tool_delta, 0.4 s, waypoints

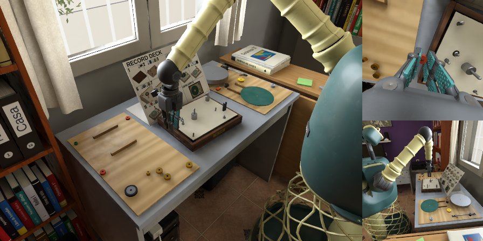R -45 643 812, 0 100 0, 75 0 67, 16. Base. Camera 734, -1 61 79, 100 1 0

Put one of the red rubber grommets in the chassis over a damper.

R427545484500500500484 B501500500
